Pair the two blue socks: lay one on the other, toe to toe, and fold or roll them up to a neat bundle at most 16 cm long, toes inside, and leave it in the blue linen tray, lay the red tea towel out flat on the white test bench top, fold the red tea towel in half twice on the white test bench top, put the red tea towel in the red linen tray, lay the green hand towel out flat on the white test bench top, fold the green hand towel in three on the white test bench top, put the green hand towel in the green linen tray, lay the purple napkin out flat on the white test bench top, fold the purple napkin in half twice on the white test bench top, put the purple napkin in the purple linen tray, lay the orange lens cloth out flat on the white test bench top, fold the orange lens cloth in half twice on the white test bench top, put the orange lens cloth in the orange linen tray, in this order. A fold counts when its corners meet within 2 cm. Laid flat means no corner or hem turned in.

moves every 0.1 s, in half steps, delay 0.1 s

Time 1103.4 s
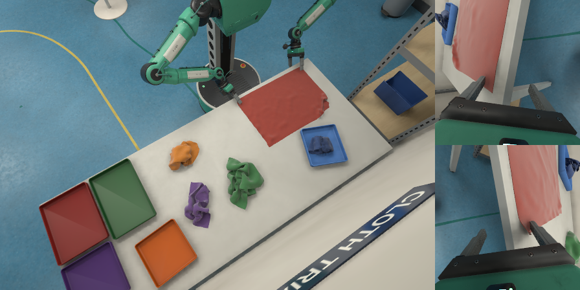C569 R523811442559568456538429441099e415732435 L621811502515568428462571559098e675731596

R492500512500500500493 L494504514502500500493
R490500516 L490504518
R490500516502502502495 L490504520504500502494
R490498514 L490504520
R490500514504500502494 L490506518504500502495
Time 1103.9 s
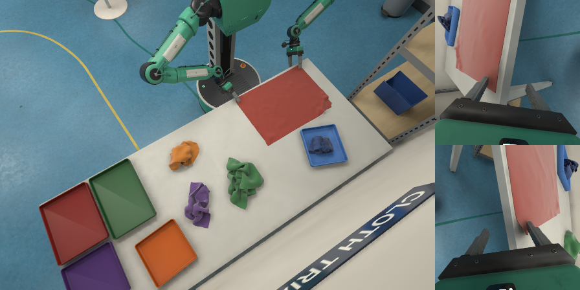C569 R522810445558567455537428441085e413732436 L620810505515567427463572559085e675732599

R490500516 L488504518
R490502516502500502495 L488504518504500504494
R490500516 L488504518
R490500516502500502494 L490506520504500502494
R492500516 L490504520
